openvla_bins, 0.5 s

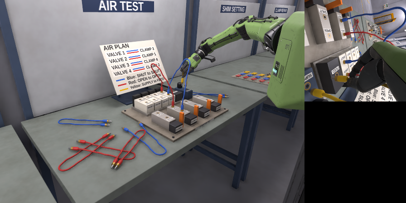R 190 -161 1248, -58 65 49, -38 31 -87, 0, tips 19 39 124, 21 57 126, 6 32 90, -10 39 107. Base. Camera 1361, 0 -92 -39

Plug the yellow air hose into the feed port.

132 131 122 129 116 121 0 128 128 128 128 128 128 128 128 128 128 128 128 128 128 128
